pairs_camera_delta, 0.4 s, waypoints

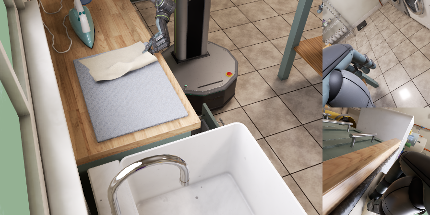R -62 -247 1575, -73 67 -9, 65 65 -39, 0, tips 18 46 149, 19 63 150, 8 53 75, -12 51 66, -26 50 61. L 731 -387 1518, 3 68 74, -34 -68 64, 114, tips 18 13 147, 25 -124 148, 5 -124 149, -15 -125 145, -33 -123 122. Camera 1879, -3 -68 -73

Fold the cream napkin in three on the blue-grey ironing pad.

R: position x=+0 y=-8 z=-8 rotation rx=+15.3 ry=-13.0 rz=+1.2 thumb thumb_x=+1 thumb_y=+13 thumb_z=-4 index index_x=+2 index_y=-13 index_z=-4 middle middle_x=+0 middle_y=+0 middle_z=+0 ring ring_x=+0 ring_y=+0 ring_z=+0 little little_x=+0 little_y=+0 little_z=+0 | L: position x=+0 y=+0 z=+0
